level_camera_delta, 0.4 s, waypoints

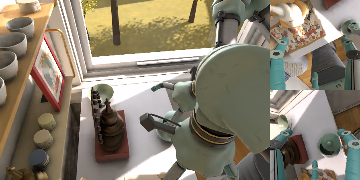R 117 497 389, -36 87 34, 62 50 -61, 131, tips 0 -74 147, 64 37 147, -64 37 147. L 106 372 135, 0 100 0, -14 0 99, 142, tips 0 82 147, 71 -41 147, -71 -41 147. Camera 623, 1 73 68, 100 -1 0

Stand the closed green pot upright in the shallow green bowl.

R486538495504495502501t500499500i501501500m499501500 L500500500500500500500
